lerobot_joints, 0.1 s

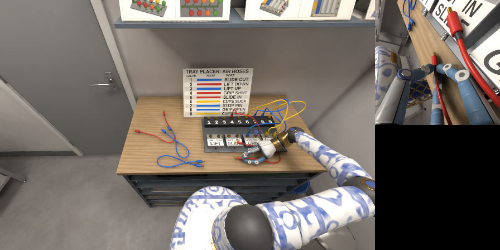R joints 83 83 66 90 -30 82 67, 390 -151 21, -16 78 -60, 12 -59 -80, 6, tips 0 -16 148, 9 1 148, -7 4 147. Torso joints 595. Base. Head 0 50. Camera 17 151 735, 64 0 -77, 0 -100 0
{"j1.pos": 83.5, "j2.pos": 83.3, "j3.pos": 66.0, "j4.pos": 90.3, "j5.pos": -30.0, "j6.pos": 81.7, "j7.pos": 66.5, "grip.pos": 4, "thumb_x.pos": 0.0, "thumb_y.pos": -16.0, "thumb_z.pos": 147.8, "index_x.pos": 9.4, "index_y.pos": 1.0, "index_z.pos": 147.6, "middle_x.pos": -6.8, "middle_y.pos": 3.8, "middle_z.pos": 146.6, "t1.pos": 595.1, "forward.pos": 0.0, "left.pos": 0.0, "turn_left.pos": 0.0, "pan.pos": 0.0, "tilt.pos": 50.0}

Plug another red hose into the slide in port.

{"j1.pos": 83.8, "j2.pos": 83.0, "j3.pos": 66.1, "j4.pos": 90.5, "j5.pos": -29.6, "j6.pos": 81.6, "j7.pos": 66.8, "grip.pos": 0, "thumb_x.pos": 0.0, "thumb_y.pos": -8.9, "thumb_z.pos": 145.7, "index_x.pos": 3.7, "index_y.pos": -2.7, "index_z.pos": 144.2, "middle_x.pos": -6.4, "middle_y.pos": 3.7, "middle_z.pos": 146.4, "t1.pos": 595.1, "forward.pos": 0.0, "left.pos": 0.1, "turn_left.pos": 0.0, "pan.pos": 0.0, "tilt.pos": 50.0}
